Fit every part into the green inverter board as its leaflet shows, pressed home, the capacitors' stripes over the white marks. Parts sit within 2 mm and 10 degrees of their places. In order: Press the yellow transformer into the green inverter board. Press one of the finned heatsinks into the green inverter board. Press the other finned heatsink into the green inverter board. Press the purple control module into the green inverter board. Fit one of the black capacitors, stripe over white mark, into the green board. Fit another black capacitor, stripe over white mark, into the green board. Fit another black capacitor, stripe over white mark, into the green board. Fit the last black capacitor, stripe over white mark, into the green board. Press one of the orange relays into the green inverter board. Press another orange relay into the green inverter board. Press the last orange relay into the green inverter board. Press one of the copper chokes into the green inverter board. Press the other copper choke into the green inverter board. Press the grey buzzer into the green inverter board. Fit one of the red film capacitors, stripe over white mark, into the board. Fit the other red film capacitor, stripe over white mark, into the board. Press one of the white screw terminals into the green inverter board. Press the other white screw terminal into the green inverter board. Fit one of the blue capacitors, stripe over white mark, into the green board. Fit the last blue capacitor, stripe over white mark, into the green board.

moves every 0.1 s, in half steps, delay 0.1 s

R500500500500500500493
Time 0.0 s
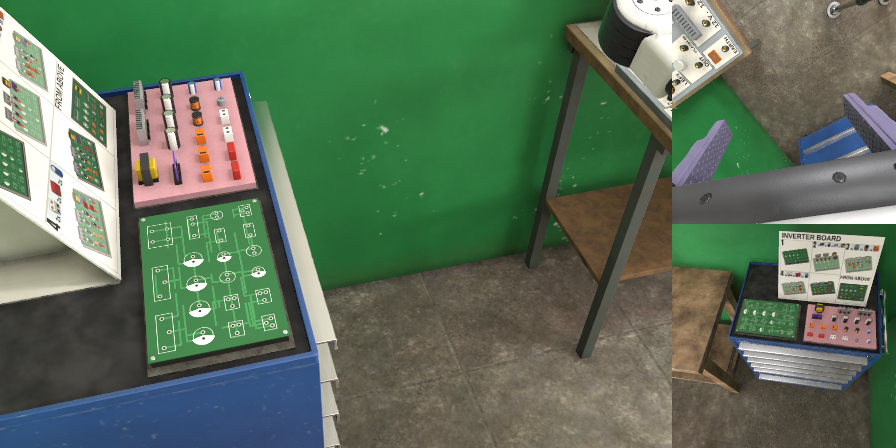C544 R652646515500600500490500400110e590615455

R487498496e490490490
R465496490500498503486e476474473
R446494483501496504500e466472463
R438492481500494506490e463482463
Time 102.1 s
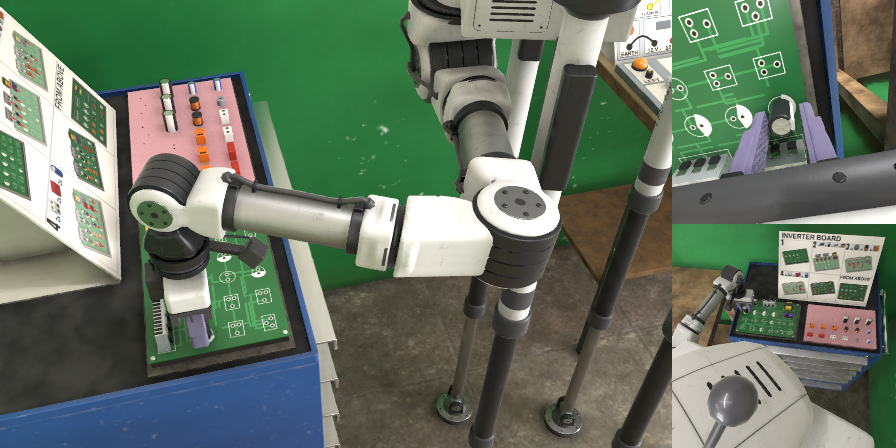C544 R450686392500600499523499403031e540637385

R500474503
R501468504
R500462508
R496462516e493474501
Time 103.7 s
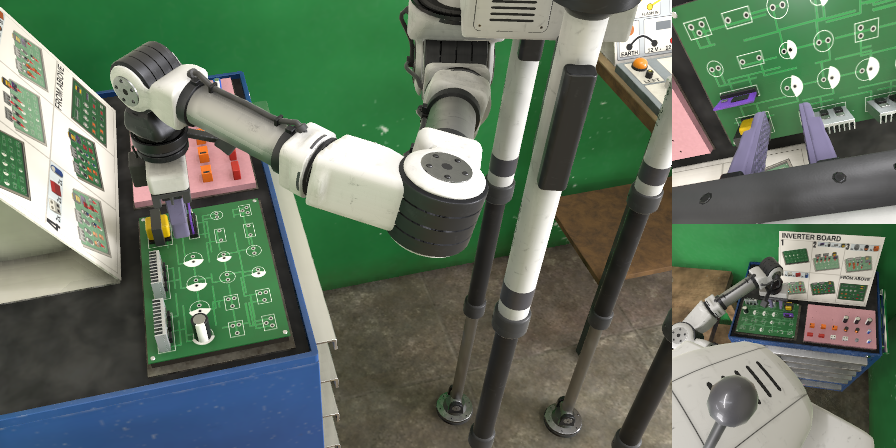C544 R439674434500600499523499403031e514626389

R472500602e422490524
R474502603e421490529
R474502598e422490533
R472502591e424492537
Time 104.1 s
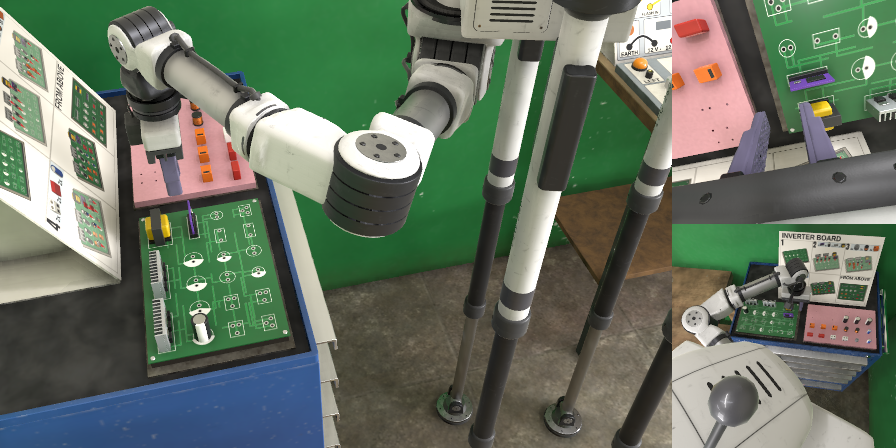C544 R434675455500600499523499403031e498624395

R472502588e428492539
R476502586e434492541
R482500581501500501500e439492541
R483496574e446492540
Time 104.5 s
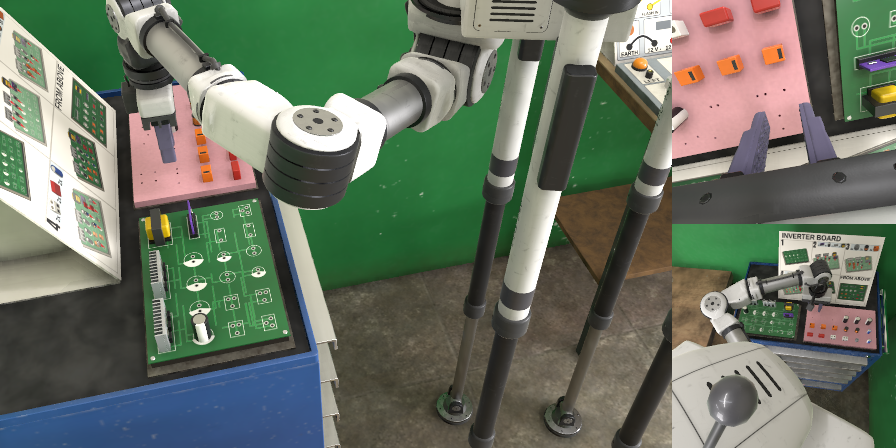C544 R429675474500600499523499403031e484622404

R483498571e449492543
R485502569
R483502568
R483500565
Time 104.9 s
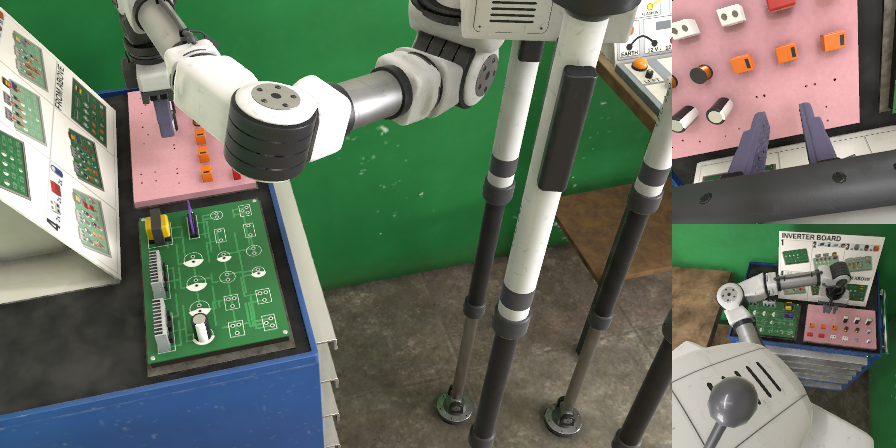C544 R426675488500600499523500403031e473621414

R485500558
R488502550
R490510544e473498533
R492518540e478500528
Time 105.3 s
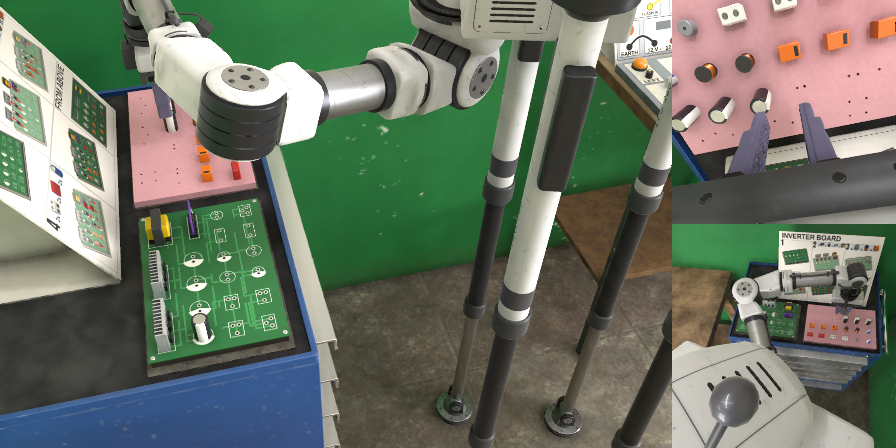C544 R423675500500600500523500403031e466621422

R493526524
R496532510
R499534501
R501530501
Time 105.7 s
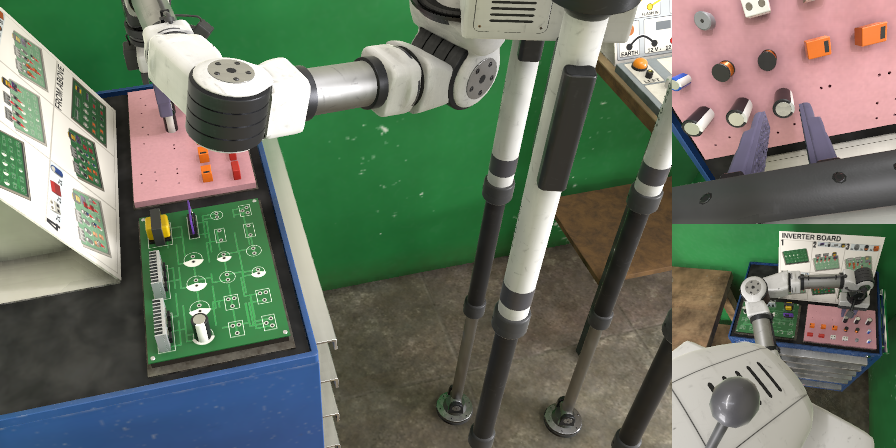C544 R422681504500600500523500403031e463624424

R501526499
R501522499
R501516499
R501512499
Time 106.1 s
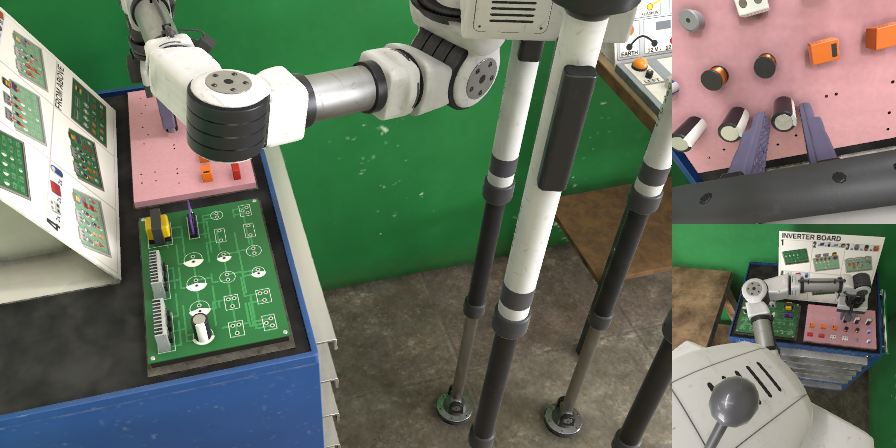C544 R422686504499600500523500403031e463626424

hold
R500504500
hold
hold
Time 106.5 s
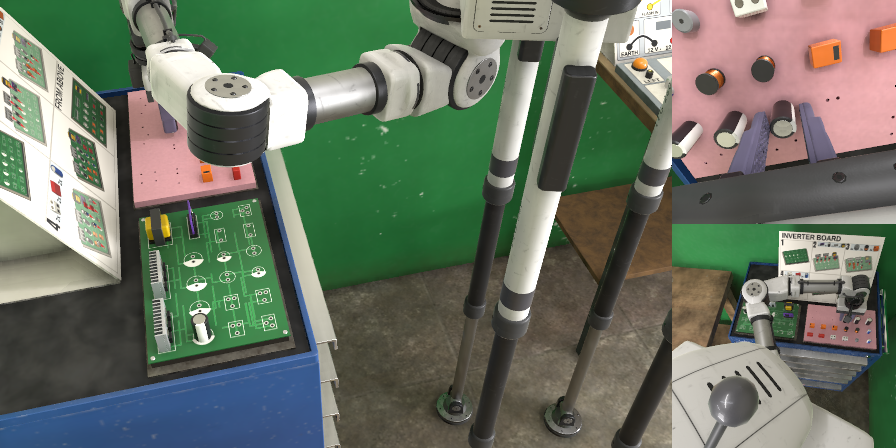C544 R422687504499600500523500403031e463627424

hold
R500498500500500500469
hold
R500500500
hold
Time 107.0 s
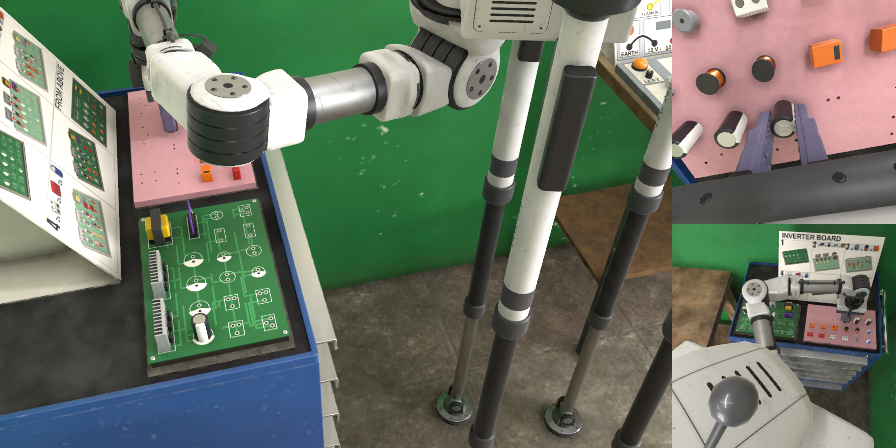C544 R422687504499600500523500403021e463627424

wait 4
R500494500
R500486500
R500476500e501482501
R501470501e503478503
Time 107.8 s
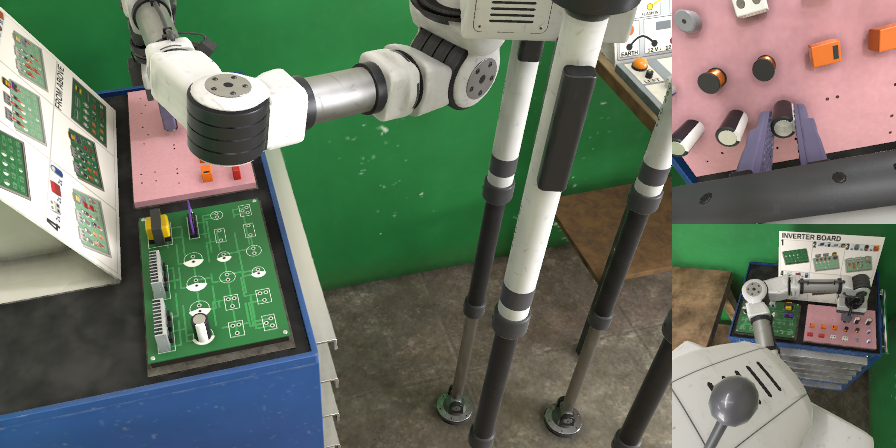C544 R422686504499600500523500403021e463625424

R501464501
R501460499
R501460487
R506464477
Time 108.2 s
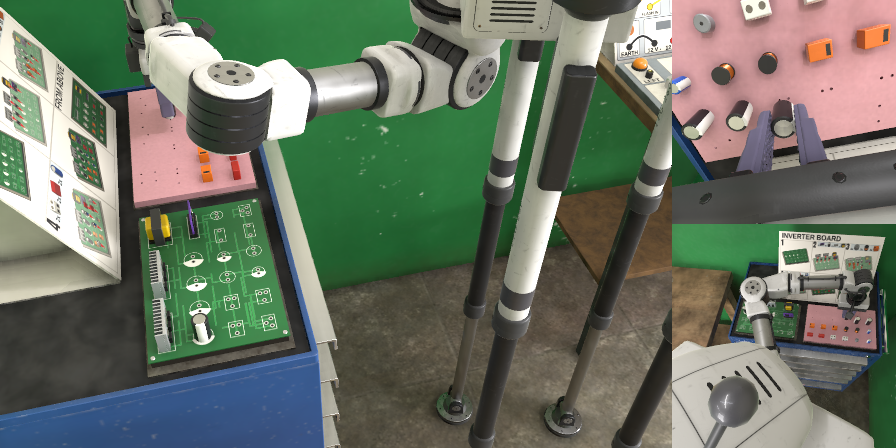C544 R423678504499600500523500403021e465621423

R508476466
R513484459
R511492452e532494464
R510496448e535494462
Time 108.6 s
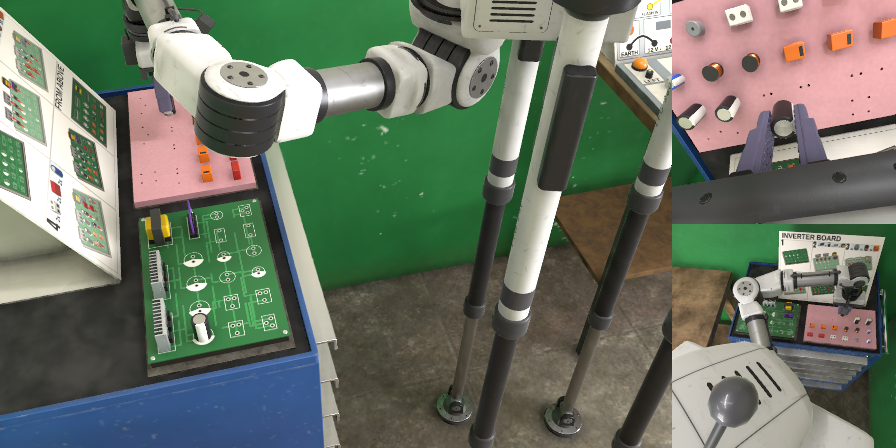C544 R424673497499600500523500403021e470620417

R511498443
R514498438
R519498429
R525498423
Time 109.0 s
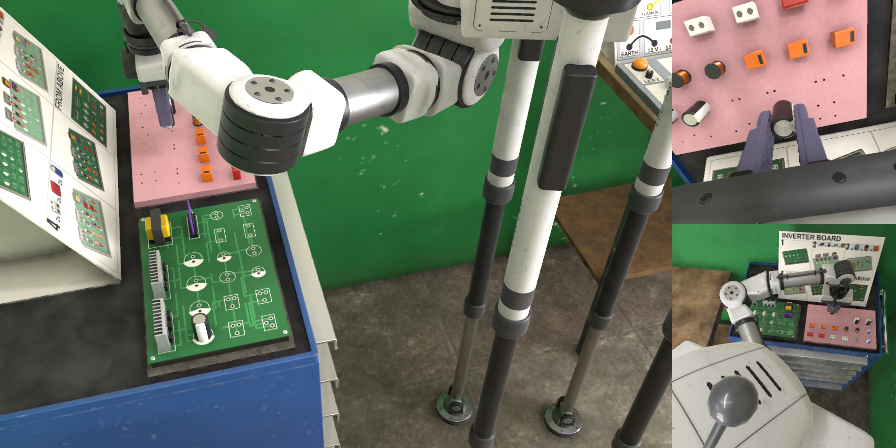C544 R427673484499600500523500403021e479621408

R525500415e568504449
R524500408e573504452
R522502407e573508454
R521502408e570512460
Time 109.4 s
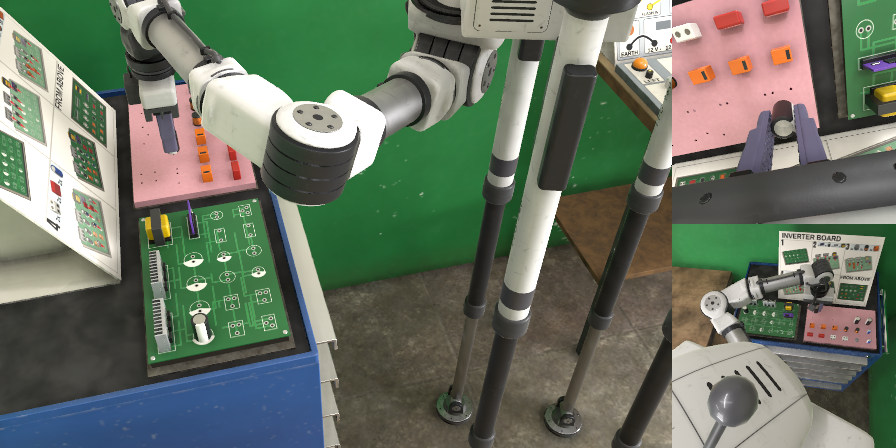C544 R432673466499600500523500403021e494623398

R519500409e569510464
R521500414e568510471
R522498415e568510474
R524498416e565510477
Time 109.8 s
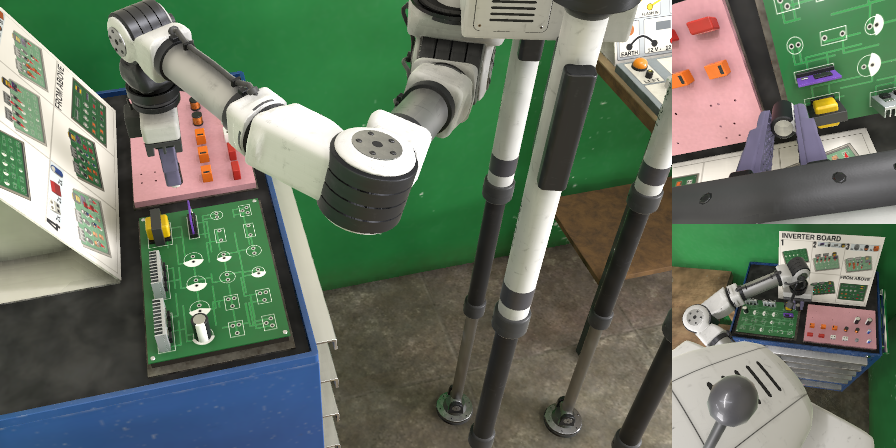C544 R436673448499600500523500403021e508625391

R525498421e562510480
R525500426e556510486
R521500431e551508488
R517498435e545506491
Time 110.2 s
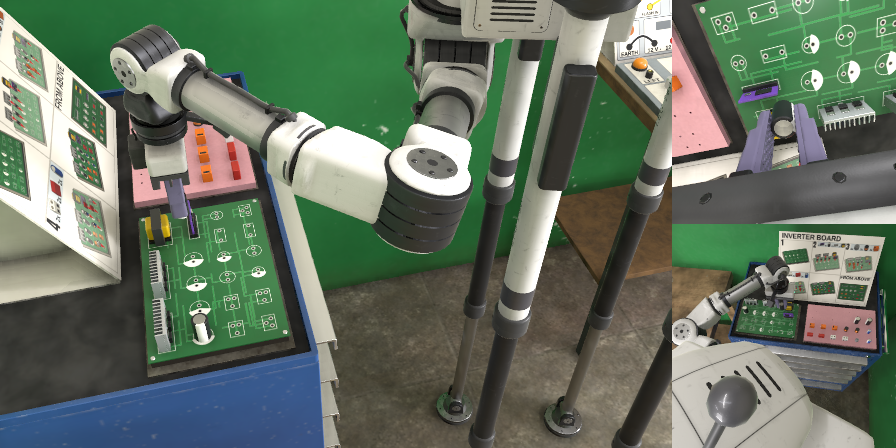C544 R441672432499600500523500403021e520627388

R515498439e540506494
R515498442e537506494
R514500443e533506496
R514502449e530506496
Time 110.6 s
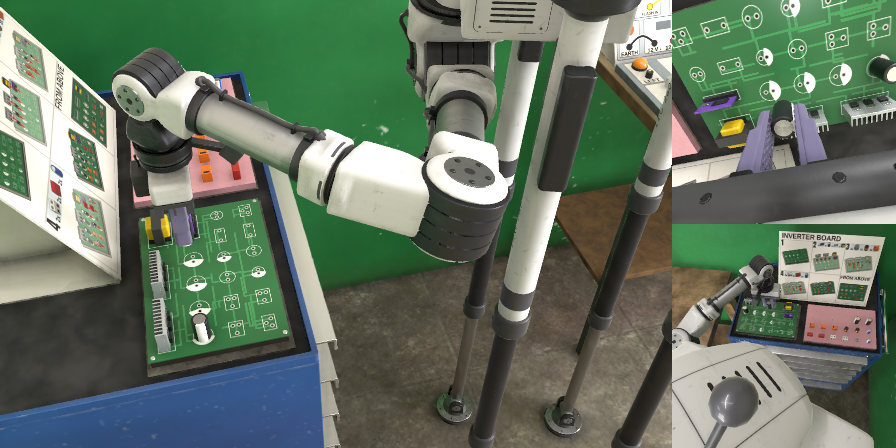C544 R444672419499600500523500403021e528629386

R512506453e525506497
R511506455
R513510459
R513516465
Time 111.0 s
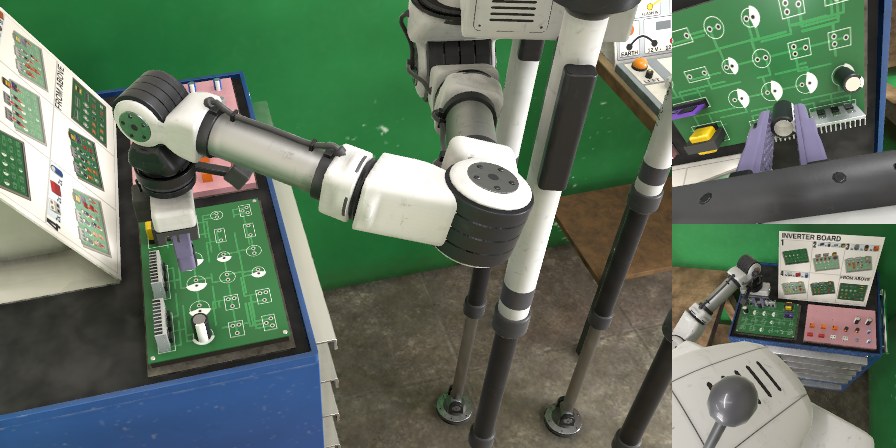C544 R446673409499600500523500403021e533631386

R510522473
R506526483
R501528493
R500526500
